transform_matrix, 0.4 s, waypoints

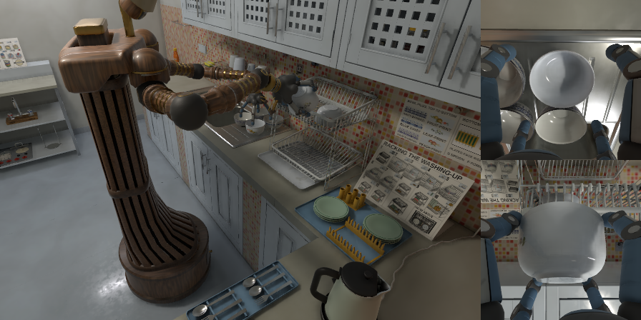R 737 -340 508, 87 23 -43, 12 76 64, 131, tips 0 -92 178, 93 5 180, 0 59 179, -56 4 178. L 753 303 128, 0 0 -100, -50 -86 0, 191, tips 0 105 179, 105 0 179, 0 -105 179, -104 0 179. Base. Camera 78 -1462 980, 25 80 -54, 95 -31 0
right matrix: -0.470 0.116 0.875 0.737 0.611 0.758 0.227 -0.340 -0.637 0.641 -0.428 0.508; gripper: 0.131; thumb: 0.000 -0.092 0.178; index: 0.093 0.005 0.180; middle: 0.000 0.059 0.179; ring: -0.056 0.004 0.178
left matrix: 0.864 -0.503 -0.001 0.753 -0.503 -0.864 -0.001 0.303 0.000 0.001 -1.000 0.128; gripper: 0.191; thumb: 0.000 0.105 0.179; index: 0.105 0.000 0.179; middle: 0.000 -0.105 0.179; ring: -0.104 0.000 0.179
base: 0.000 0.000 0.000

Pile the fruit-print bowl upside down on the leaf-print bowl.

right matrix: -0.462 0.109 0.880 0.744 0.612 0.757 0.228 -0.339 -0.642 0.644 -0.417 0.508; gripper: 0.116; thumb: -0.002 -0.064 0.179; index: 0.073 0.009 0.182; middle: -0.005 0.025 0.168; ring: -0.026 0.001 0.168
left matrix: 0.864 -0.503 -0.001 0.753 -0.503 -0.864 -0.002 0.303 0.000 0.002 -1.000 0.125; gripper: 0.185; thumb: 0.000 0.100 0.179; index: 0.100 0.000 0.179; middle: 0.000 -0.100 0.179; ring: -0.100 0.000 0.179
